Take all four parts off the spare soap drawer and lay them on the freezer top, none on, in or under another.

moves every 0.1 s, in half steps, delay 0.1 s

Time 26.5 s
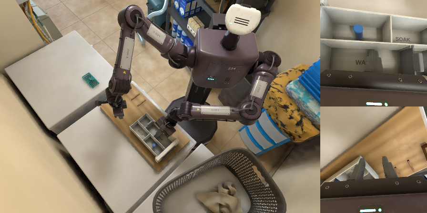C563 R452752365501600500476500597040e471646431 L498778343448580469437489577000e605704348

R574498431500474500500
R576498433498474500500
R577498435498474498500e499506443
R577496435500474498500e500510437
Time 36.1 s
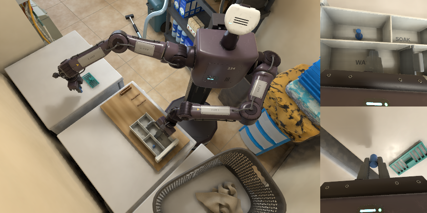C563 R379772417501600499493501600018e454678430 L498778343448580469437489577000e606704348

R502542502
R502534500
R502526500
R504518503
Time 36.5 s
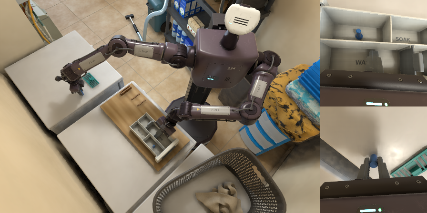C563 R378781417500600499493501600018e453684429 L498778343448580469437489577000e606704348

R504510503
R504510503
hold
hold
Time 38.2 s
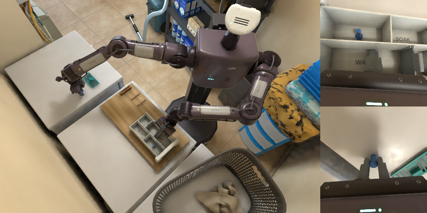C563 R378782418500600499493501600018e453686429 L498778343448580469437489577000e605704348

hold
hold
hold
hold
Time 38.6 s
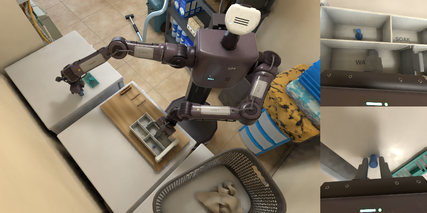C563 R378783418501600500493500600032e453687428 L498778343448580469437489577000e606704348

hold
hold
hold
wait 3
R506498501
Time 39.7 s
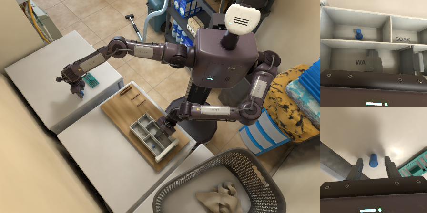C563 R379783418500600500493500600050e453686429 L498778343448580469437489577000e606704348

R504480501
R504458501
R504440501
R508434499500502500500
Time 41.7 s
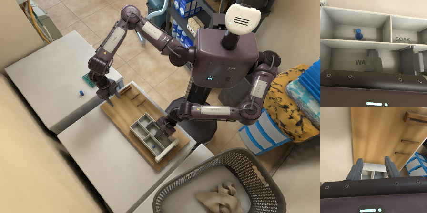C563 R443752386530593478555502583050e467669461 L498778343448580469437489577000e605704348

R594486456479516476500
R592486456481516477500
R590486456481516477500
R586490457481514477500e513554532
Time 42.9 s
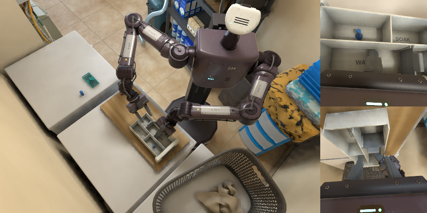C563 R486756362548571448573501568050e469688471 L498778343448580469437489577000e605704348

hold
hold
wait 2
R498500500
hold
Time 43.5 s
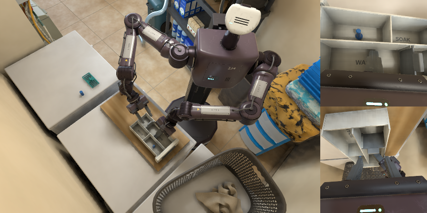C563 R486757362548571448573501568050e468688471 L498778343448580469437489577000e605704348

hold
R500500500
hold
R502502500500500500494
R509510497
R513518492
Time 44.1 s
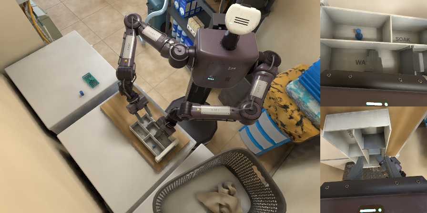C563 R486758361548571448573501568050e468688470 L498778343448580469437489577000e605704348

R514522490
R512522490502500500500
R511518492
R509514493500500500500
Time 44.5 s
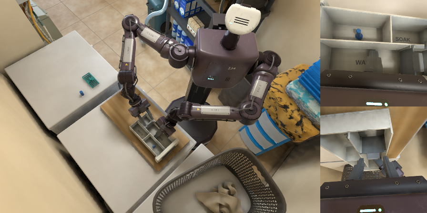C563 R489762359548571449573500569044e466689467 L498778343448580469437489577000e605704348

R509514495
R507512495
hold
hold
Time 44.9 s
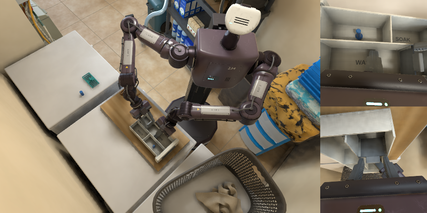C563 R490765358548571449573500569044e464690465 L498778343448580469437489577000e605704348

hold
R500500500500500500460
R500500500500500500460
R500500498500500500460
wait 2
R500500500500500500468
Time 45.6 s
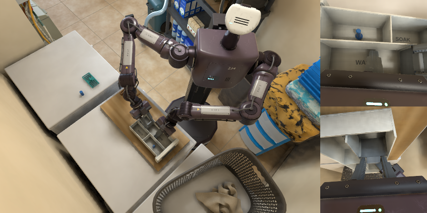C563 R490765358548571449573500569032e464690465 L498778343448580469437489577000e605704348

hold
hold
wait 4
R500496502
R500492502
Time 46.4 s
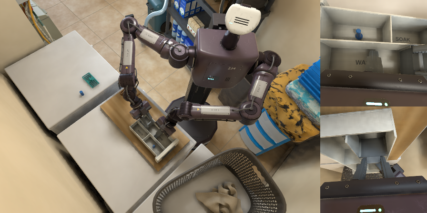C563 R490765358548571449573500569031e464690465 L498778343448580469437489577000e605704348

R500490500
R500490500
R500490500
R500488500e501508504
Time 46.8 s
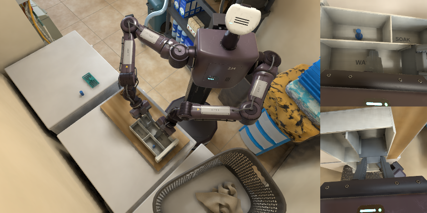C563 R490763358548571449573500569031e464689465 L498778343448580469437489577000e605704348

R500488500
R502490500
R502490500
R502490502
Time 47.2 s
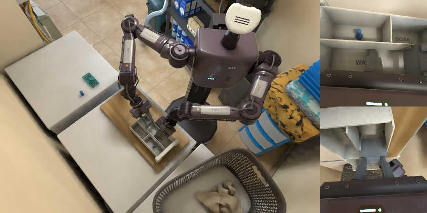C563 R490761358548571449573500569031e465690466 L498778343448580469437489577000e605704349

hold
hold
hold
R500488500
R500474500
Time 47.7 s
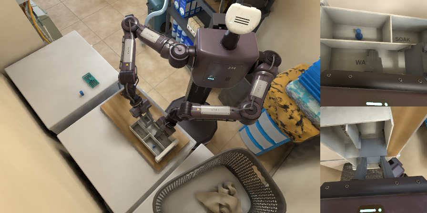C563 R490760358548571448573500569031e465690467 L498778343448580469437489577000e605704349

R500464500
R498458500
R496450501
R491446507502498502500
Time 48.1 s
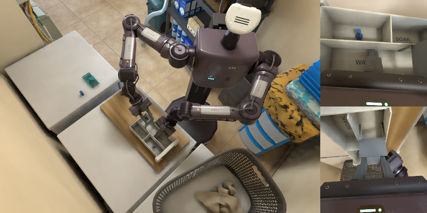C563 R490753358548571449573500568031e466690468 L498778343448580469437489577000e605704349

R474456522505496505500
R456470535511494510500
R440486545514494514500e504480501
R427498549515492519500
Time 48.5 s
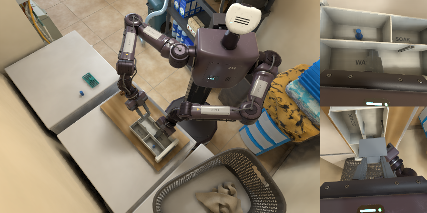C563 R484743362546575453571501570031e468687470 L498778343448580469437489577000e605704349

R418504556517492519500
R416506559519492521500
R415506561519492521500e506438485
R413504561519492521500e513422480
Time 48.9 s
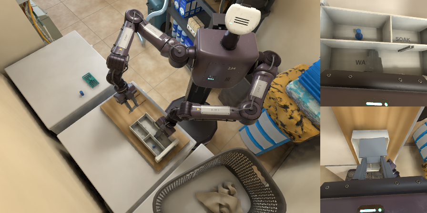C563 R467743374537586465567502574031e469680469 L498778343448580469437489577000e605704348

R411504563521492522500e515422472
R411504561519490521500
R415504563517492523500
R418508568517492523500
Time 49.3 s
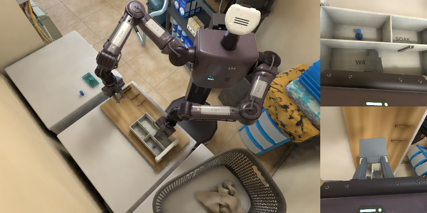C563 R447744387525595480562501579031e471665464 L498778343448580469437489577000e605704348

R423512575515492521500
R429516578513494520500
R432516580511494520500
R434516581511492520500e507494507
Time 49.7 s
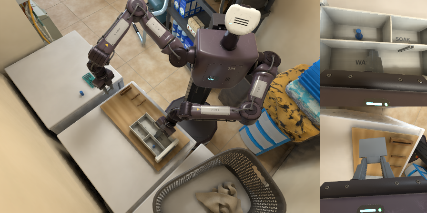C563 R430747403510599492557501582031e474659462 L498778343448580469437489577000e605704348

R434514583511494520500
R434514581511494520500
R435514579511494522500
R433514576511494522500
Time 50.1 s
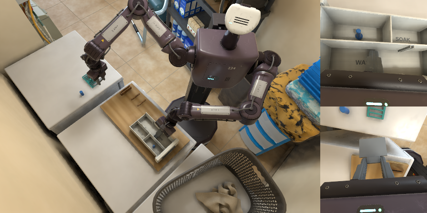C563 R415750421496600500552502585031e476657463 L498778343448580469437489577000e605704348

R433516576511492520500
R435516577511492520500
R433516576511494520500
R431516576511494520500
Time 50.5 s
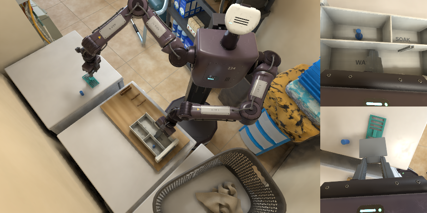C563 R400754438481598507547503588031e476657464 L498778343448580469437489577000e606704348

R433518576511492520500
R435516577511492522500
R435516577511494522500
R435516575509494520500
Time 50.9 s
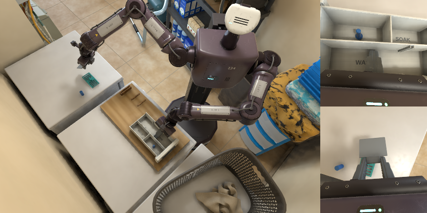C563 R385757456466593514541502591031e475660464 L498778343448580469437489577000e606704348

R441518567509494518500
R450524557508494515500
R467540539506496511500
R482554521503498509500
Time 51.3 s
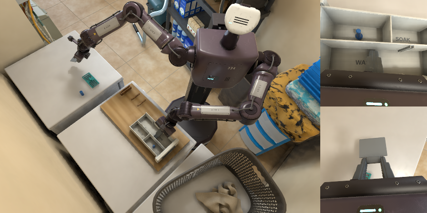C563 R372762471454587518537500593031e471665464 L498778343448580469437489577000e606704348

R493558507
R500554500
R502548498
R502540498
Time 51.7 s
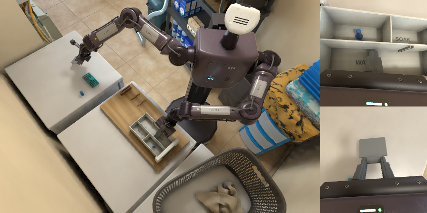C563 R369774474450585519536500593031e467673464 L498778343448580469437489577000e606704348

R502530498
R502522498
R502512498
hold
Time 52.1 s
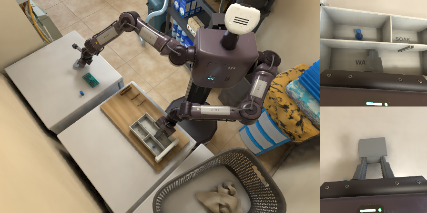C563 R369781474450585519536500593031e465677463 L498778343448580469437489577000e606704348

hold
R502500500
hold
R502506498
R502510498
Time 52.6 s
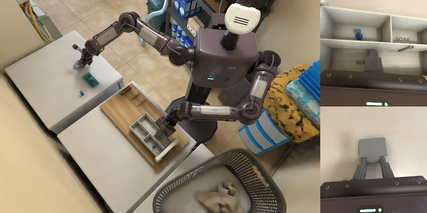C563 R369782474450585519536501593031e465677463 L498778343448580469437489577000e606704348

R500510500
R500510500
R500508500
R502506500
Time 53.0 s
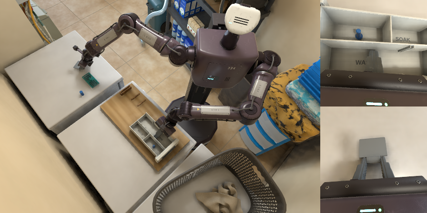C563 R369785474450585519536501593031e464679462 L498778343448580469437489577000e606704348

hold
hold
hold
R500500500500500498517
hold
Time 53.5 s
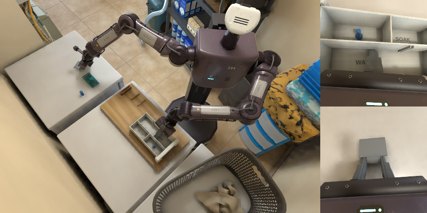C563 R369785474450584519536500593031e464679462 L498778343448580469437489577000e606704348

hold
hold
R502500498
hold
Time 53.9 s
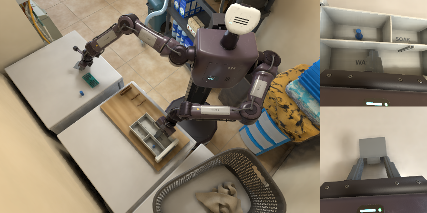C563 R369785474451585519536500593048e464680462 L498778343448580469437489577000e606704348

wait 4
R502498500
hold
hold
hold
R506480499
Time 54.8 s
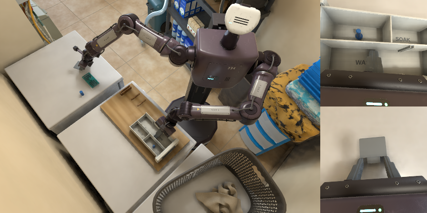C563 R369785474451585519536500593048e464680462 L498778343448580469437489577000e606704348

R511458496
R513440492
R519430485
R530434466499496496500
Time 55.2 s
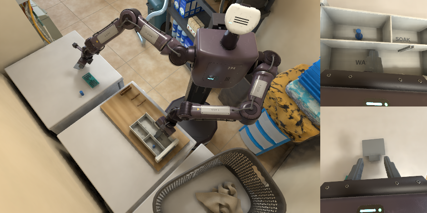C563 R372775472451585519536500593048e467673463 L498778343448580469437489577000e606704348

R539444446497492491500e527456508
R548462427498490489500
R554476417498490488500
R554486414498490488500
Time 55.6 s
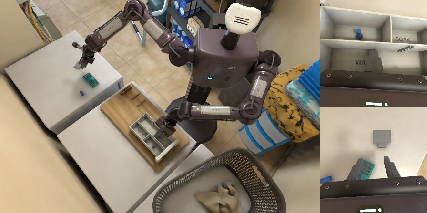C563 R381764460455588515531499595048e473663465 L498778343448580469437489577000e605704348

R554488414496488487500
R558488414496488485500
R560486416496488485500
R558484416498488488500
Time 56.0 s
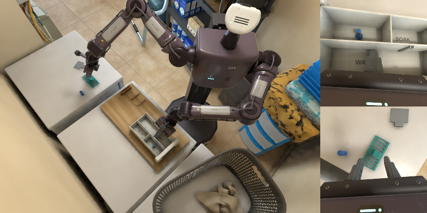C563 R394761441462592510522499598048e476657464 L498778343448580469437489577000e605704348

R558484416498490488500e499496492
R558484414496490485500
R558484416496488485500
R558484416496488487500
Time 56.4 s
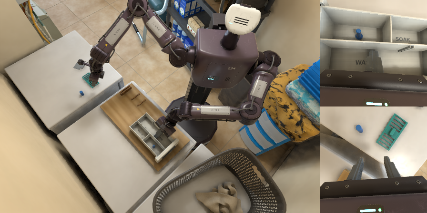C563 R406758422471596505513499599048e476655462 L498778343448580469437489577000e605704348

R556484416496488487500
R556484418498486488500
R557488422500486488500
R559492422500484490500
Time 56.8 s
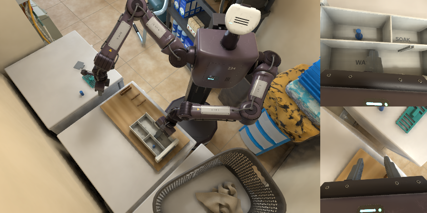C563 R419754404479598501503500600048e474654458 L498778343448580469437489577000e605704348

R563494423499482492500
R567496426501478492500
R569498426501478492500
R571498426501478494500
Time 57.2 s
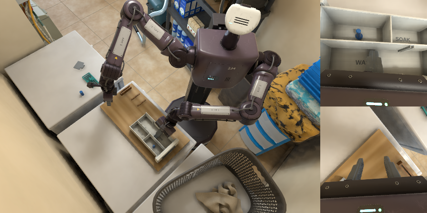C563 R433753387486599499488499599048e470656452 L498778343448580469437489577000e605704348

R571498426501478494500
R571496424501478494500e472516447
R571498424503476494500e478508436
R571498426503476494500e487496429
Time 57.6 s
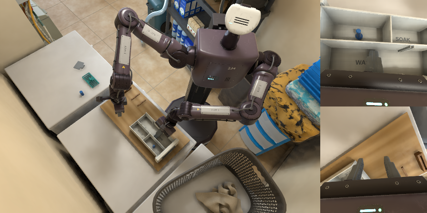C563 R449752370490599498471499596048e464659443 L498778343448580469437489577000e605704348

R568498428501478494500e495490428
R569496426501478494500
R569496426501478494500e503494421
R567496424501478494500
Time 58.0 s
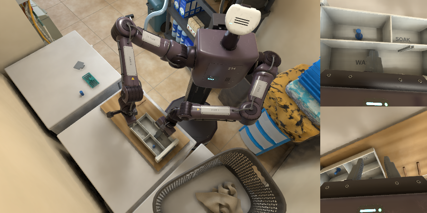C563 R464752354494600499455498589048e462658426 L498778343448580469437489577000e605704348

R569496424501476494500
R572498429501478494500
R575498435499482494500e526490427
R582498446499484496500
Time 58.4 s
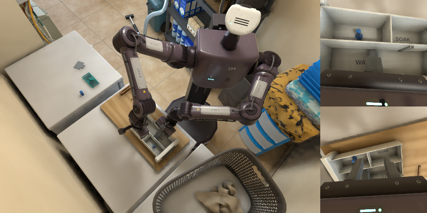C563 R479752337498600500441499581048e467654408 L498778343448580469437489577000e605704348

R586500455498488498500
R590502460500490498500e530500440
R591504462500492498500e520520438
R585508465498494500500e516530440
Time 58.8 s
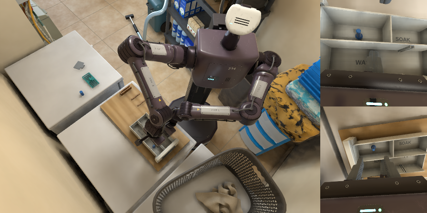C563 R499752327500600500434500575048e474652394 L498778343448580469437489577000e605704349

R573512471498494500500
R558520481e523514455
R542528489500498500500
R525530496
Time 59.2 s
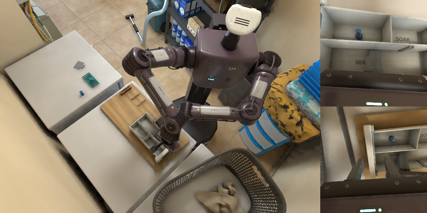C563 R514756322500600500431500573048e478657383 L498778343448580469437489577000e605704349

R512526500
R506514503
R502504502
hold
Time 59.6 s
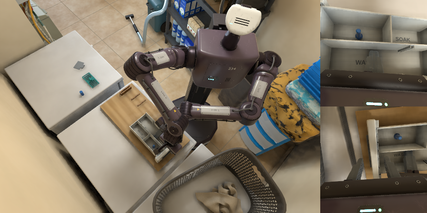C563 R516760321500600500431500572048e480659379 L498778343448580469437489577000e605704349

hold
hold
R500508500500500500489
R498518500
R498522500
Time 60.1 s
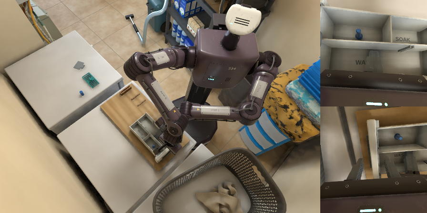C563 R516762321500600500431500572048e480659379 L498778343448580469437489577000e605704349

R498520500
R498518502
R498514502
R500506502500500498500
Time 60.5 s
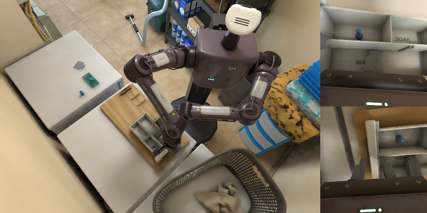C563 R515766321500600500431500572037e480661377 L498778343448580469437489577000e605704349

hold
hold
R500500500500500500463
R500502500
hold
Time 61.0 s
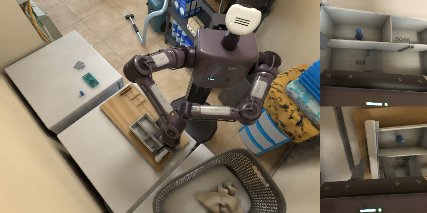C563 R515767321501600500431501572037e479661377 L498778343448580469437489577000e605704349

hold
hold
hold
hold
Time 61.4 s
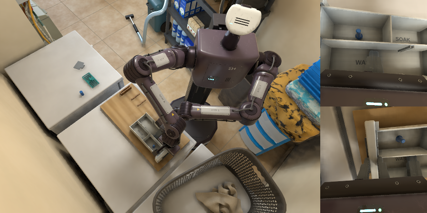C563 R515767321501600500431501572017e479661377 L498778343448580469437489577000e605704349

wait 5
R500496500
R500494500
R500490500
R500490500
R502490500
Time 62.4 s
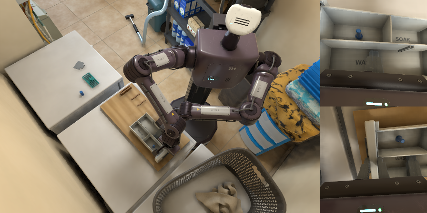C563 R515766321501600500431501572017e479661378 L498778343448580469437489577000e605704349

R502490500
R500490500
R500492502
R500492502
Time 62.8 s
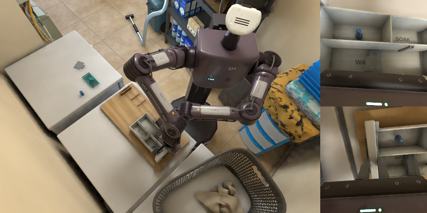C563 R515764321501600500431501572017e479660378 L498778343448580469437489577000e605704349

R500492502
hold
hold
hold
